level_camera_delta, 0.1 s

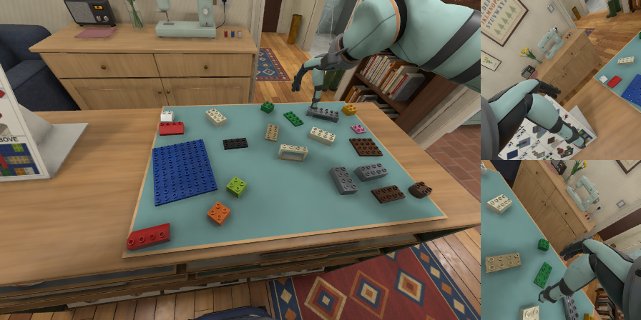R 178 234 416, 0 100 -1, -33 1 94, 74, tips 13 -4 104, 18 83 105, 3 83 105. L -323 12 208, 0 100 0, 14 0 -99, 81, tips 13 10 103, 18 -89 104, 3 -90 105. Base. Head -9 32. Camera 345, 4 77 64, 100 -5 0

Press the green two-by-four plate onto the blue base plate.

R506528518501494500499t500500500m500500500 L500500500500500500500 B500500500
